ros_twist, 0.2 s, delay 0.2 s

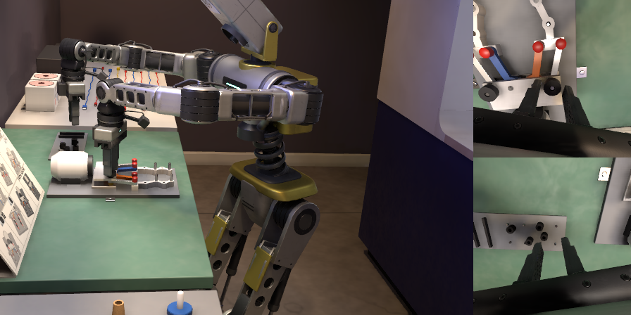R 444 -346 1020, 0 0 -100, 15 99 0, 30. L 447 -55 966, 0 0 -100, 69 72 0, 35. Base. Camera 1033 1367 1547, -54 -78 -33, -83 55 7

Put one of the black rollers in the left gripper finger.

right_twist: {linear: {x: 0.023, y: -0.046, z: -0.138}, angular: {x: 0.00, y: 0.00, z: 0.00}}
right_gripper: {position: 0.030}
left_twist: {linear: {x: -0.009, y: 0.136, z: 0.127}, angular: {x: 0.00, y: -0.01, z: 0.50}}
left_gripper: {position: 0.035}
cmd_vel: {linear: {x: 0.000, y: 0.000}, angular: {z: 0.00}}
